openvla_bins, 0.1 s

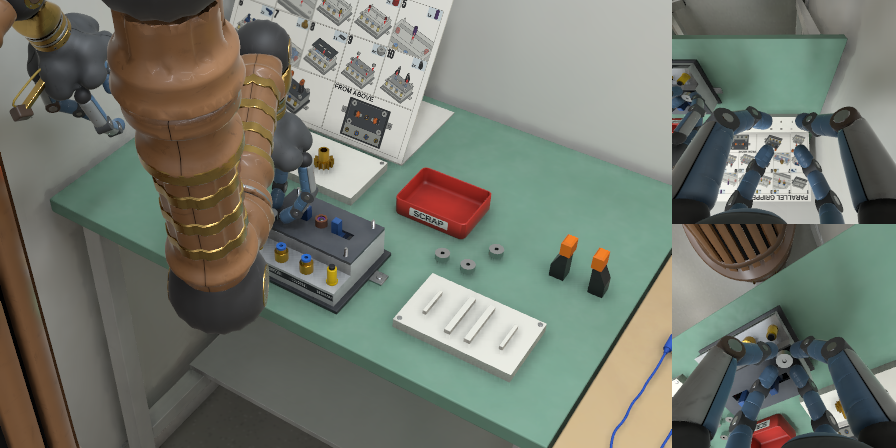R -101 -23 1569, 0 75 66, 30 -63 72, 30, tips 0 -25 179, 25 0 178, 0 25 179, -25 0 178. L -336 -182 1542, 26 41 87, -94 33 12, 50, tips 0 35 179, 35 0 179, 0 -35 179, -34 0 179. Base. Camera 1102, 0 -75 -66

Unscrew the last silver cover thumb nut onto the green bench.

128 128 128 128 157 153 39 128 128 128 128 128 128 128 128 128 128 128 128 128 128 128 128 128 128 64 128 128 128 128 128 128 128 128 128 128 128 128 128 128 128
